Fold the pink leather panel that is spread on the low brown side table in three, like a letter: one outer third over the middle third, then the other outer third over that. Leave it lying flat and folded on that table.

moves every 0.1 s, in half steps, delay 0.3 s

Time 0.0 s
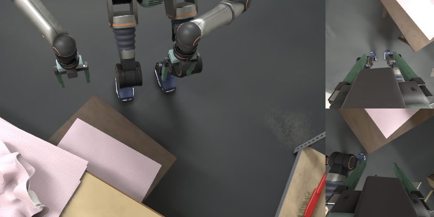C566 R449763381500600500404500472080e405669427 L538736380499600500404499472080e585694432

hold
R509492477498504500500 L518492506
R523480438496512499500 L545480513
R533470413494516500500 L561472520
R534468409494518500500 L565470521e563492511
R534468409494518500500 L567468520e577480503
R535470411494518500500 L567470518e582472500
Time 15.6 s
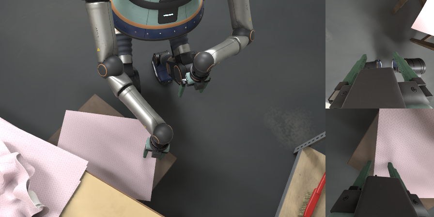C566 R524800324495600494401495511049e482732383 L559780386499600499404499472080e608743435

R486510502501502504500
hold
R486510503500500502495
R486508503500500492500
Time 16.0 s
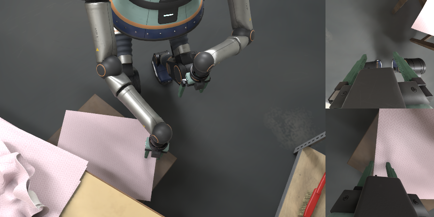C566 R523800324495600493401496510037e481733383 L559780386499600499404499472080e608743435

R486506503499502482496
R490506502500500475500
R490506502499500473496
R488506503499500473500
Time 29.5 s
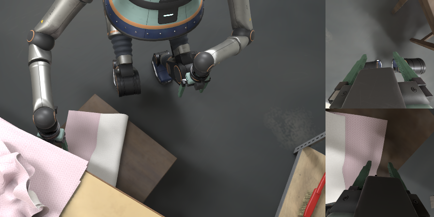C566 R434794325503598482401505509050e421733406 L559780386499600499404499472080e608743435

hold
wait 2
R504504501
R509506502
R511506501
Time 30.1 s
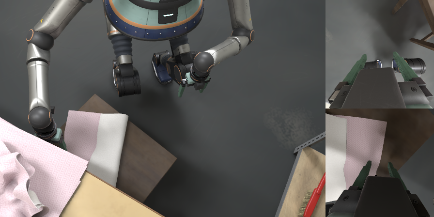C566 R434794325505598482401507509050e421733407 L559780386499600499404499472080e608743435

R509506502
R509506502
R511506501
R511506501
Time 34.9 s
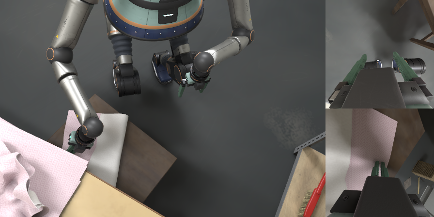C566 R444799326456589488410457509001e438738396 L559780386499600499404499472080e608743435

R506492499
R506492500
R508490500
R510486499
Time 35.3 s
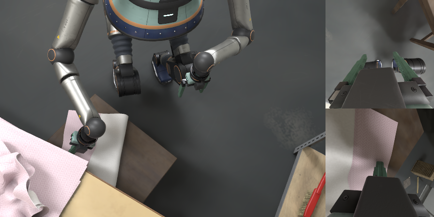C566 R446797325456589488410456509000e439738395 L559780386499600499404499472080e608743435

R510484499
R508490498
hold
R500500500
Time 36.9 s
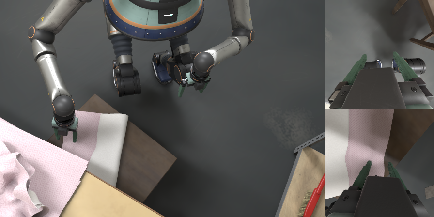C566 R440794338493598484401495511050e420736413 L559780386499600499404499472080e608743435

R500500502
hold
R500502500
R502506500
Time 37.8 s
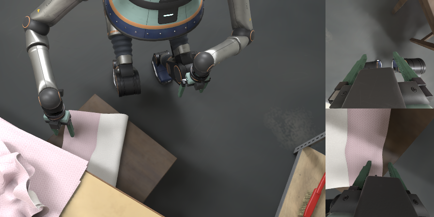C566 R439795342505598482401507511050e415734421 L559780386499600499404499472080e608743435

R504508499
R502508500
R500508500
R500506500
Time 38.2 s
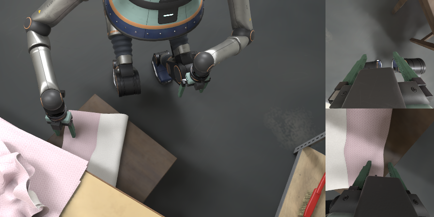C566 R439797342505598483401507511050e416735421 L559780386499600499404499472080e608743435

R500506500
R500508500
R500508500
R500506500
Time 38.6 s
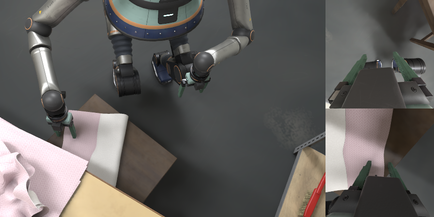C566 R440799342505598482401507511050e416735421 L559780386499600499404499472080e608743435

R500500500
hold
hold
hold
hold
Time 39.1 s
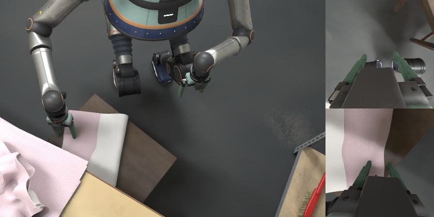C566 R440800342505598483401507511050e417736421 L559780386499600499404499472080e608743435

hold
R500506500
R500510500
R500512500
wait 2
R508510500
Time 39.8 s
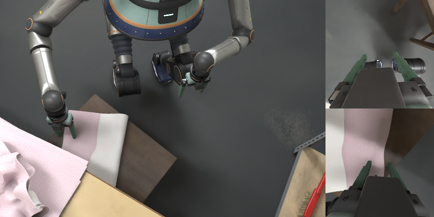C566 R440800342504598482401506511050e417736421 L559780386499600499404499472080e608743435

R516510498500500498484
hold
R516510500
hold
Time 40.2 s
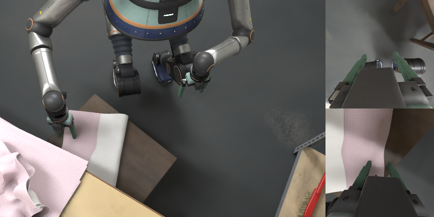C566 R440800342503598483401505512051e417736421 L559780386499600499404499472080e608743435

R513510501499498496493
R513508501501498506495
R513506501503500518496
R509504502502500524500
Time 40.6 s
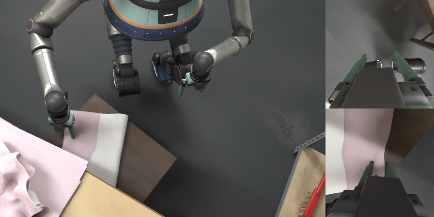C566 R440800342502598482401504512036e418736421 L559780386499600499404499472080e608743435

R507504502503500528493
R507504502505500528500
R507504502505500528494
R507504502503500528500
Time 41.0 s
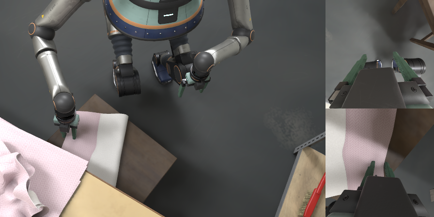C566 R442799342491598483401493511028e420737418 L559780386499600499404499472080e608743435

R509504502503500528493
R511504501503500528500
R510502499505500528493
R510502499503500518493
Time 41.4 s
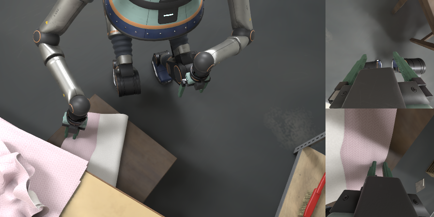C566 R443798342471595486404473511020e424739412 L559780386499600499404499472080e608743435

R508500500
R509500502
R508498500
R506496499500500500495
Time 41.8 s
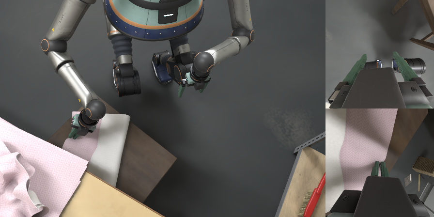C566 R445798341455588488411456510006e431741407 L559780386499600499404499472080e608743435

R504492499
R506490499
R508490498
R510486499
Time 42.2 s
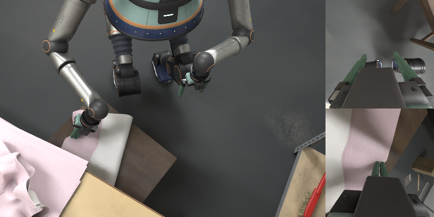C566 R446798342455588488411456510002e432741407 L559780386499600499404499472080e608743435

R510484499
R508490498
hold
R500500500
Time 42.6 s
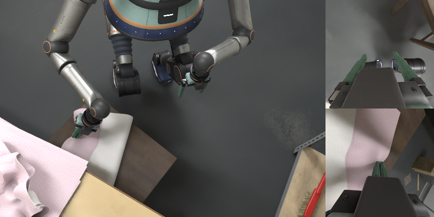C566 R448795341454588488411455510002e432741406 L559780386499600499404499472080e608743435

hold
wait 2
R510470499500502502500
R522444496500504502500
R528442497500504502500
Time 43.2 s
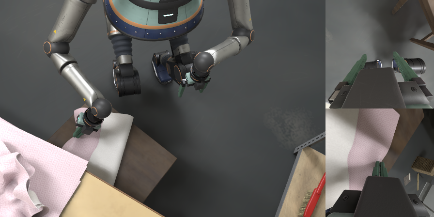C566 R449794341455588488411456510002e433741405 L559780386499600499404499472080e608743435

R532452496500504502500e516488467
R537456493500504502500e490448438
R547458492500506502500e482414412
R555460496503508503500e500410411
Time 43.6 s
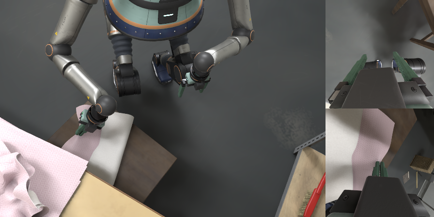C566 R454784341453588489412455512002e435741402 L559780386499600499404499472080e608743435

R567468495503510503500e530428422
R575482493502508501500e552450437
R580498492500506502500e564470453
R577512493e569480464
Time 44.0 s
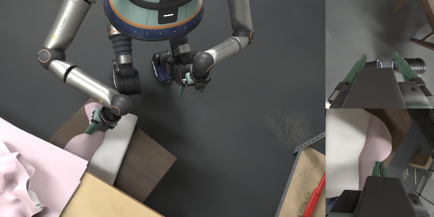C566 R465775339450586491414452516002e434726386 L559780386499600499404499472080e608743435

R570526492e565484471
R560536493500500500500e561488478
R548542494e552494487
R536544495e545508497
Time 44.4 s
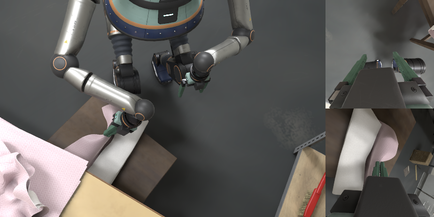C566 R481776337449586494415450519002e447718375 L559780386499600499404499472080e607743435

R524544498e532514502
R515540500
R508522500
R502508500
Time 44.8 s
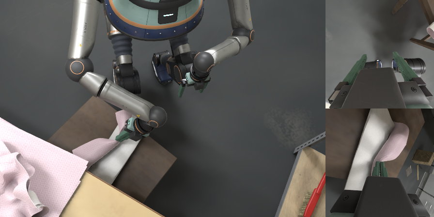C566 R491785336448585494415450519002e459717372 L559780386499600499404499472080e608743435

hold
hold
hold
hold
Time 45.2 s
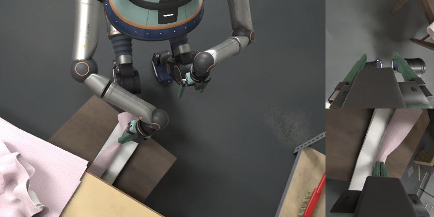C566 R492789336449586494415450519002e462719372 L559780386499600499404499472080e608743435

hold
R506504499500500500514
R512506497500500500530
R516508498
R514508498
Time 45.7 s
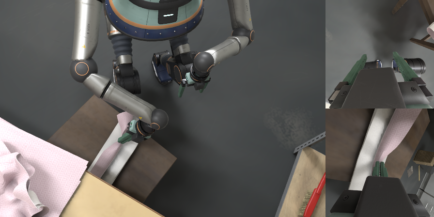C566 R492789336449586494415450519002e462719372 L559780386499600499404499472080e608743435

hold
R504498499
R516478500
R530460503500500498540
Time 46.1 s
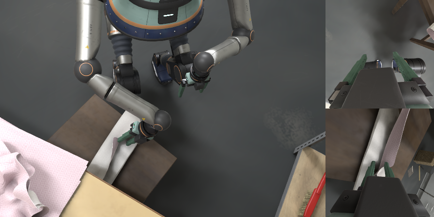C566 R495790335449586494415450519031e466720372 L559780386499600499404499472080e608743435

R522452505499500496540
R500454506498498492540
R468460510498496484539
R440462515496496478500
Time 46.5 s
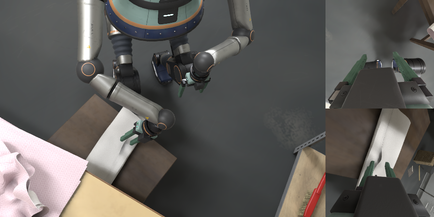C566 R498786336449586494415451519032e467719372 L559780386499600499404499472080e608743435

R424466517498496476500
R418466517498494476500e370470533
R413468516498494476500e371460545
R414468518497494474500
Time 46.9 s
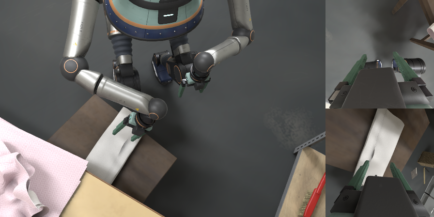C566 R493777338459591490410461517068e452716372 L559780386499600499404499472080e608743435

R414464518497494474500
R422466516496494476500
R451480509498496486500
hold
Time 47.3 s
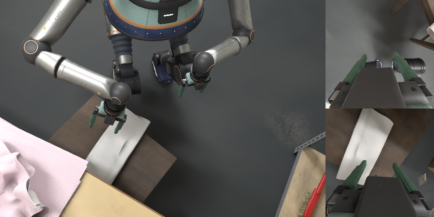C566 R474769342478596486403480514080e424708382 L559780386499600499404499472080e608743435

R500500500
hold
R504502499500504500500
R526512487506514499500
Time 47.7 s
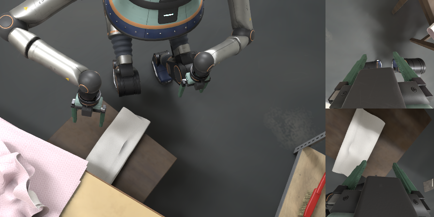C566 R463765344489598483401491511080e410701393 L559780386499600499404499472080e608743435

R551524475510526498500
R566528469512530497500
R568528468512532499500
R564526469512532499500
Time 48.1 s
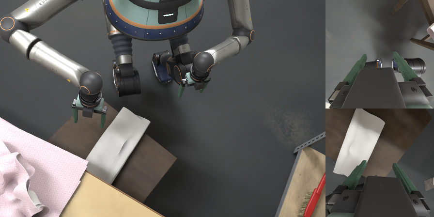C566 R465766343489598486402491515080e413702391 L559780386499600499404499472080e608743435

R565530471512530497500
R557534473507524496500
R550542477506518499500
R539550482504512499500
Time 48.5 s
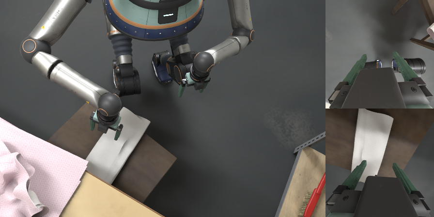C566 R480772336489599498408490537080e429710380 L559780386499600499404499472080e608743435

R529554484
R515536492
hold
R500500500
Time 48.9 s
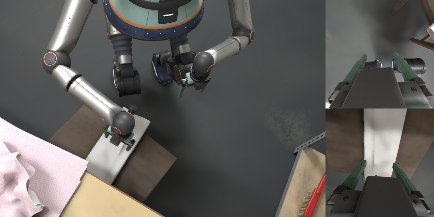C566 R491781331491599506414489550080e443716375 L559780386499600499404499472080e608743435

hold
R500502498
R505514495
R513528493e519504495
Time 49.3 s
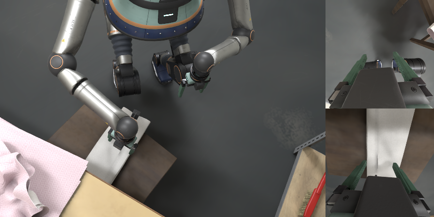C566 R493785330491599505414490550080e446717375 L559780386499600499404499472080e608743435

R513536495
R507534496
R504536499
R503534497
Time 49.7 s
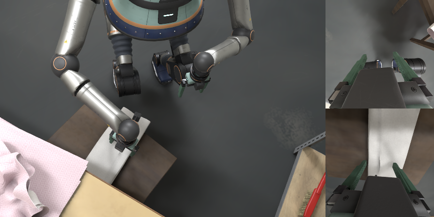C566 R494789329491599505414489550080e448718374 L559780386499600499404499472080e608743435

R503524497
R505514497500500500493
R507508496
R509506496500500500486
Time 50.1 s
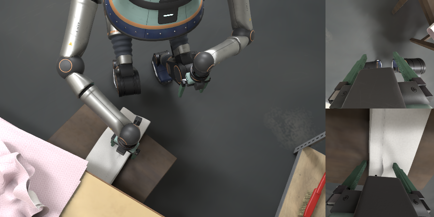C566 R495797328491599505414489550080e452721375 L559780386499600499404499472080e608743435

R507502496
R505500497500500500493
R507500496
R507500496500500500490
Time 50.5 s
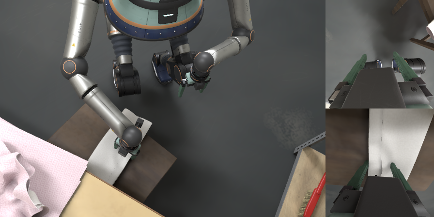C566 R497798328491599506414489550066e454721375 L559780386499600499404499472080e608743435

R507498496500500500490
R507498496500500500493
R507498496
R505498497
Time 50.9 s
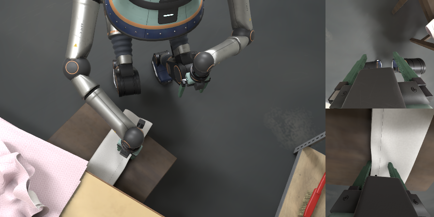C566 R498798327491599506414489550049e456721374 L559780386499600499404499472080e608743435

R503498497
hold
hold
R500500500498500500493
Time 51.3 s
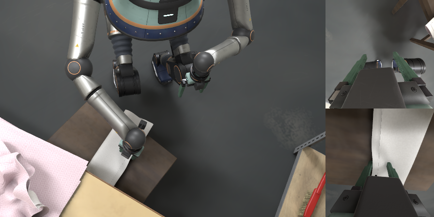C566 R499798326491599506414489550043e458721374 L559780386499600499404499472080e608743435

hold
R500502500500500500500
hold
hold
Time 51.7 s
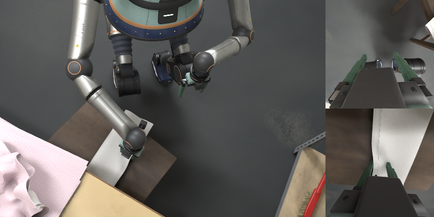C566 R500798326491599505414490550036e458721374 L559780386499600499404499472080e608743435

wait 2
R502500500500500500492
R504500499
R503500497
R501496498
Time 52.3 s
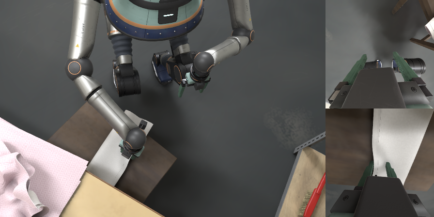C566 R500798326491599505414489550036e458721374 L559780386499600499404499472080e608743435

R504478499
R506460500
R508450508
R511450520500500498540
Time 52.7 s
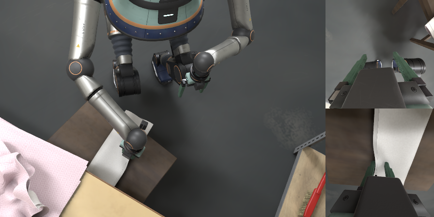C566 R500797326491599505414489550028e459721373 L559780386499600499404499472080e608743435

R514456540500500498540
R515466560499500496540e460496506
R514480579499500494537
R513490592499500494500
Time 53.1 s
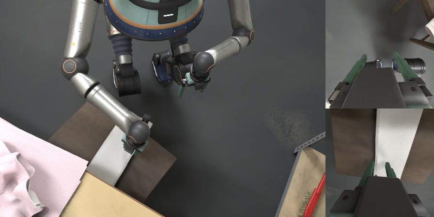C566 R502787328492600504414491550039e455718373 L559780386499600499404499472080e608743435

R514494595498500492500
R517496597498500492500
R518500594499500494500
R520506586499500496500
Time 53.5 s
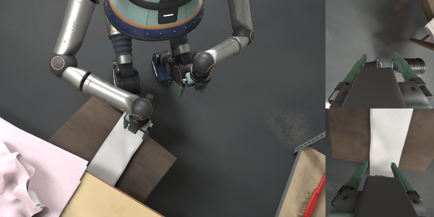C566 R506783346495600502413495550075e446719376 L559780386499600499404499472080e608743435

R523514575499500496500
R525518566e510518508
R516512537
hold
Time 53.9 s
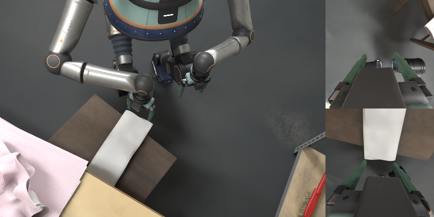C566 R510783365500600500413500550080e441724381 L559780386499600499404499472080e608743435

R500500502
hold
R502504500
R501526498
R503548495
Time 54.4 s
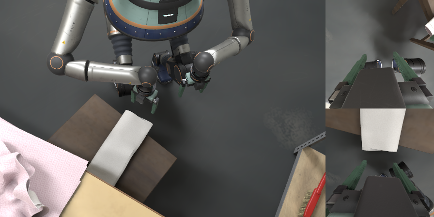C566 R513785372500600500413500550080e442726382 L559780386499600499404499472080e608743435

R502554493
R498548490
R493534487
R492520484
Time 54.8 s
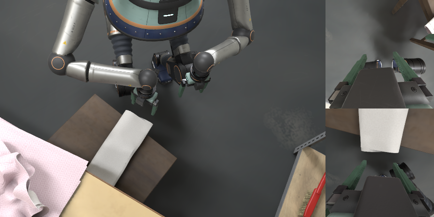C566 R513791371500600500413500550080e443728383 L559780386499600499404499472080e608743435

R488510478
R485504473
R485500473
R485500473
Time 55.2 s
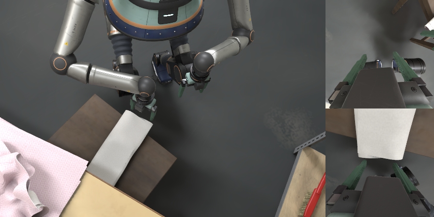C566 R512798369500600500413500550080e443730384 L559780386499600499404499472080e608743435

R485500473
R484500471
R484498471
R485500473
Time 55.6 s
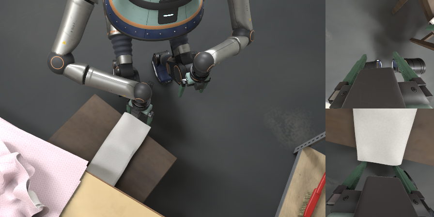C566 R509799363500600500413500550080e441729384 L559780386499600499404499472080e608743435

R485500473
R487500474
R492500484
R497500495
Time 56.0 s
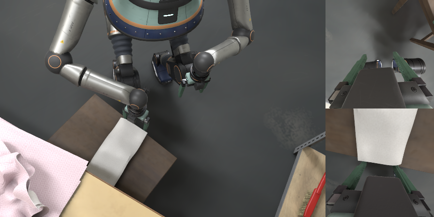C566 R505799357500600500413500550080e440727383 L559780386499600499404499472080e608743435

hold
hold
R508496515
R514490530500500502500
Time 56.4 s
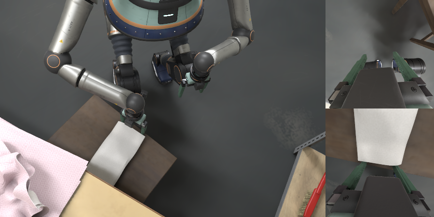C566 R504799354500600500413500550080e440726383 L559780386499600499404499472080e608743435

R515478535e503494495
R514464531
R507444529
R498430525
